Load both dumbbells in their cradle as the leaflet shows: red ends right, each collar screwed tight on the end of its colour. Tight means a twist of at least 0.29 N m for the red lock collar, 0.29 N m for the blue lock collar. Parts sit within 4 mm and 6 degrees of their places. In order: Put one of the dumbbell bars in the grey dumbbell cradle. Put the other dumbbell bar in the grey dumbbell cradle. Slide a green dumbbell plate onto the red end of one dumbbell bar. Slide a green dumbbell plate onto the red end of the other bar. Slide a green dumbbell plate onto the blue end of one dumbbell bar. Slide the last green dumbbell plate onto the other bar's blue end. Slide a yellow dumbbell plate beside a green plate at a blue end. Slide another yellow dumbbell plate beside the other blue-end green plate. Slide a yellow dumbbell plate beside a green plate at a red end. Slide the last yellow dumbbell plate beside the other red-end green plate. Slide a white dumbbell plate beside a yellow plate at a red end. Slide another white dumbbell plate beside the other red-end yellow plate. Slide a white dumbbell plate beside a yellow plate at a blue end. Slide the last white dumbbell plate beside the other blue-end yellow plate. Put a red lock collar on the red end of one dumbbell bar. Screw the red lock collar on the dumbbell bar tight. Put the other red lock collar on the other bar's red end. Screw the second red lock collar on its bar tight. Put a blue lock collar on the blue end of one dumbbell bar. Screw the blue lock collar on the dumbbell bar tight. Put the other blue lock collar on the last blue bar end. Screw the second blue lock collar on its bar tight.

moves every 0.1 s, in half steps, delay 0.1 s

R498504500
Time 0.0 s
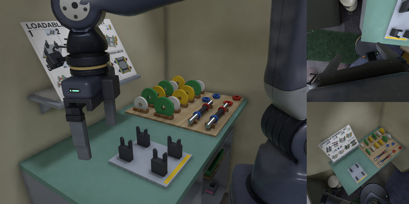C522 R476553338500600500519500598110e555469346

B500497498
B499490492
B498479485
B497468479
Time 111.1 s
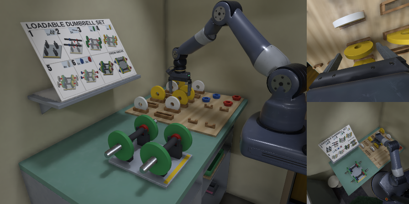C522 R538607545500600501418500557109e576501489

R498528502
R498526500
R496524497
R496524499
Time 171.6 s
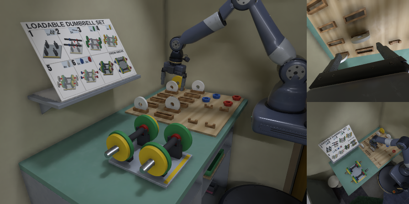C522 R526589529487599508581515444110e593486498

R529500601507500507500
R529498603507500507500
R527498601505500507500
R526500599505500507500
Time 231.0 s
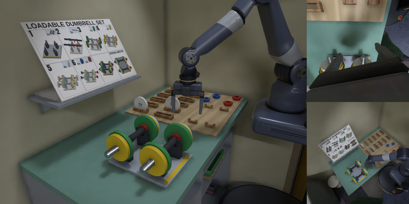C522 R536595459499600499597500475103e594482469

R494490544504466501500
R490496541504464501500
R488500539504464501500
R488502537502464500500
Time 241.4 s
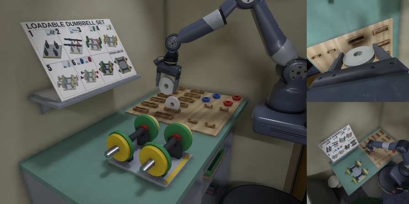C522 R517584506484598510419481556089e592484487

R527478480
R518484485
R512490490
R507494493
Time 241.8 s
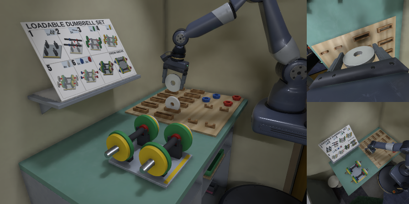C522 R524579501484598509419482556089e599479484

hold
hold
R496498501
hold
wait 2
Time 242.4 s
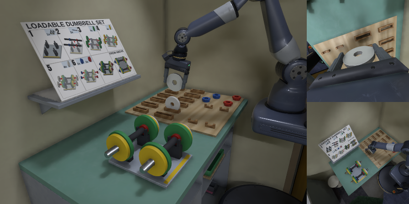C522 R526578500485598509419482556089e601478484

B500503500
B500511500
B500523500
B500536500
B500547500
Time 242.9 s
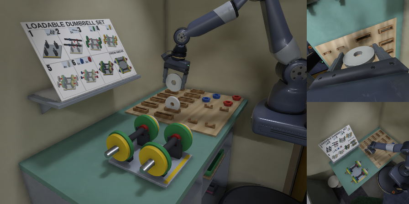C522 R524578497484598509419482556089e598478480

B500554500
B500559500
B500562500
B500564500
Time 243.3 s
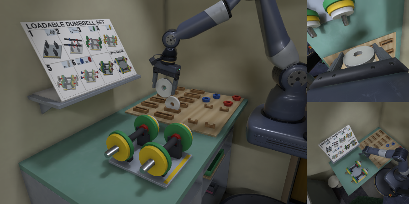C522 R510578477485598509419482556089e586478461

B500563501
B502560498
B503552498
B500543501
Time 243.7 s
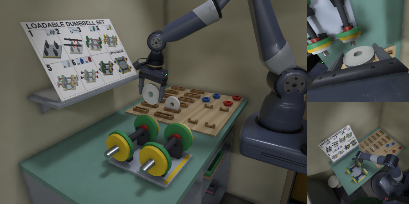C522 R495579457485598509419482556089e571478438

B499532500
B498520501
hold
hold
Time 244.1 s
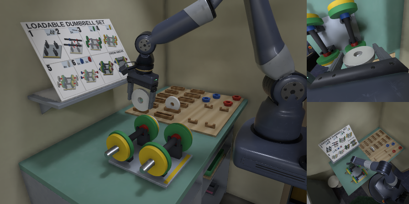C522 R487578442484598510419482555089e564477425

hold
hold
hold
hold
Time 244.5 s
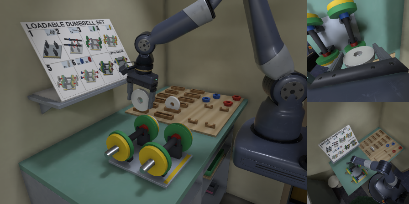C522 R487578443484598509419482556089e564477425

hold
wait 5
R493500495
R490500488
R485500480
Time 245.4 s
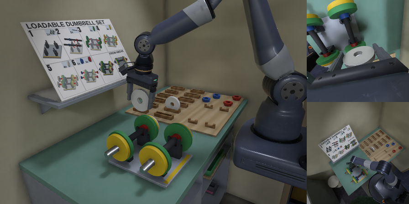C522 R487578442484598509419482556089e563478425

R480498473
R473498464
R466498455
R462498446
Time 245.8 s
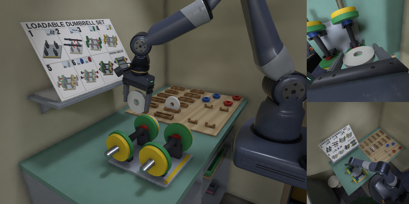C522 R483578436485598509419482556089e561479423

R456498441
R453498436500500498500
R453500434
R453502432
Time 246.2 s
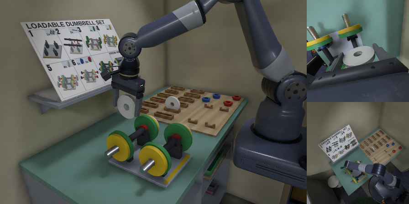C522 R475578424485598509419483556089e555482418

R455506437500502500500
R455512439
R456520443
R457526447
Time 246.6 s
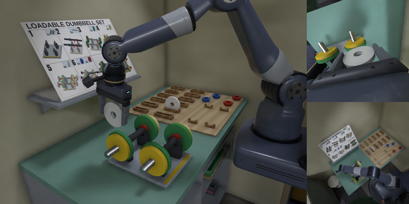C522 R466579410486599510419483556089e547489411

R461530450
R466536457
R469544463
R474548470
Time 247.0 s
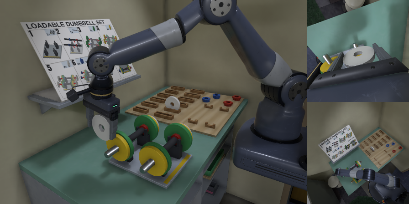C522 R459584400486599510419483556089e540497406

R480550475
R485550482
R488550486
R491546495
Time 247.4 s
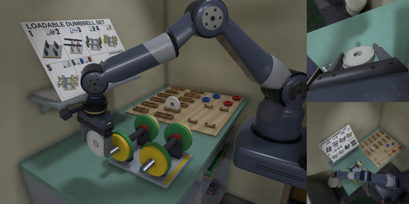C522 R454596394486599510419483556089e534504403

R496544499
R499540504
R501534504
R503526507
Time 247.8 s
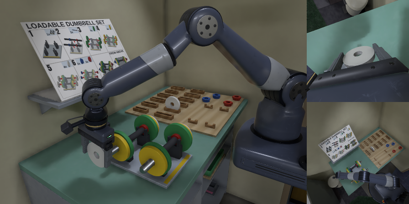C522 R454606393486598510419483556089e531509402

R503520509
R502512510
R502506510
R501502508
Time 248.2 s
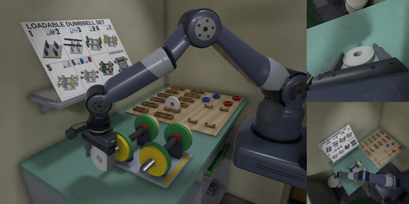C522 R455610395486599510419483556089e531510403

R501502506
hold
R498500502
hold
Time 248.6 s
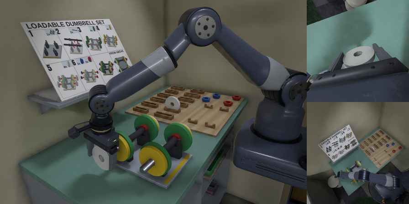C522 R456611397486598510419483556089e531509404

hold
hold
hold
hold
R496500497
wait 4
R498502500
R502502502
R503500505500498500500
R503498507
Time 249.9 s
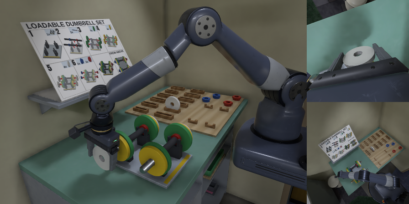C522 R457611397486599510419483556089e531508404

R501500508
R503502509500500500500
R503500509
R505498509
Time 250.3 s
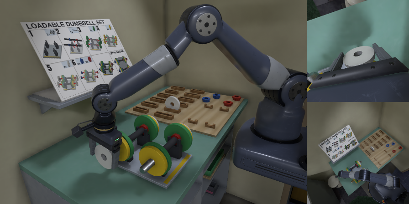C522 R458611399485598509419483556089e532507405

R506500511
R505500509
R503500507
R505500507
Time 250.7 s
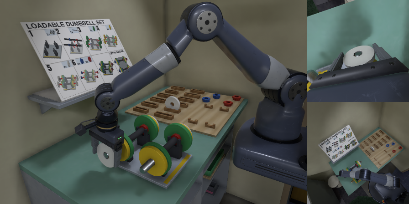C522 R459611401485598509419482556089e533506406

R505498509
R505498509
R505498507
R503498509
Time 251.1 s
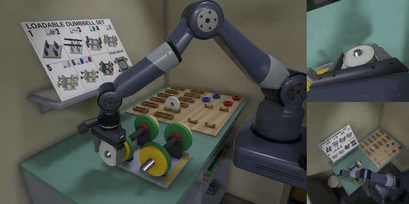C522 R461611403485598509419483556089e533505407

R503498509
R503498509
R503500509
R503500509
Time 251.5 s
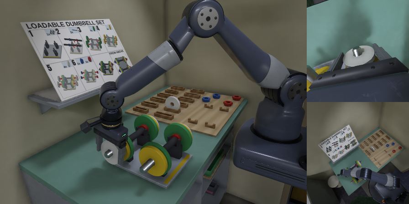C522 R462611405485598509419483556089e534504408

R505500509
R505500509
R503498509
R503498509
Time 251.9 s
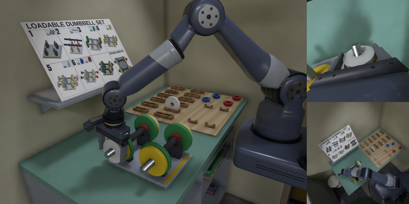C522 R463611407485598509419483556089e535502409

R503500509
R503500507
R501500506
R499500504
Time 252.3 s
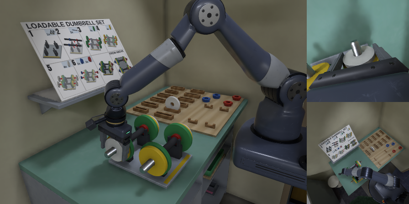C522 R465611409485598509419483556090e535502410

hold
hold
R498504500500500500514
R497504495500500500513
hold
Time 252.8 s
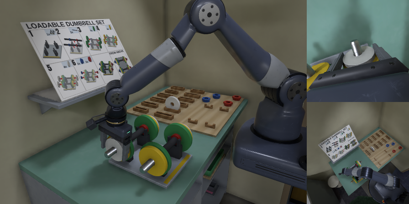C522 R465611409485598509419482556092e535501410

hold
R496506497
hold
hold
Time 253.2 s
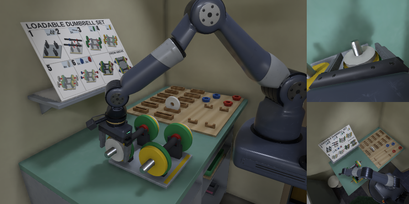C522 R465611409485598509419482556102e535501410

hold
R496500499
R494494497
R492484497
R493474495
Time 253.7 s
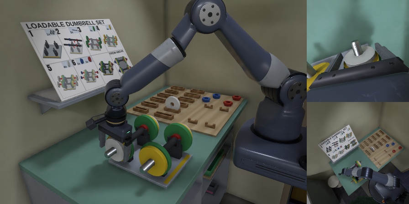C522 R465610408485598509419482556102e536501410

R494460497
R496446499
R497438508500500498500
R502434514
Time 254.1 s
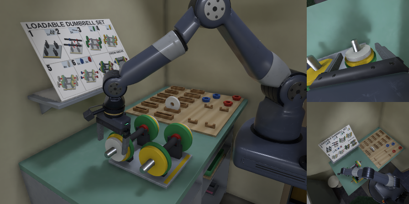C522 R464601408485598509419482556102e539497410

R510442530498500498500
R518452543499500496500
R527468561499500494500
R535480574497500493500
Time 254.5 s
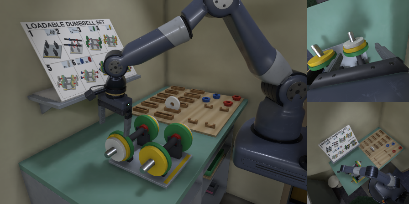C522 R467588414486599508419484556102e545491414

R542492583495500493500
R544500587497500493500
R547502590497500493500
R547500590497500491500
